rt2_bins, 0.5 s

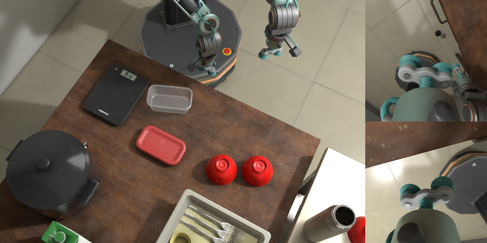R 515 -94 736, 0 0 -100, -71 -71 0, 40. L 630 79 944, 0 0 -100, 0 -100 0, 40. Camera 1239 -387 2043, -38 10 -92, 28 96 -1

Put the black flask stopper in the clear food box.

0 156 98 187 128 128 128 0 128 128 128 128 128 128 0
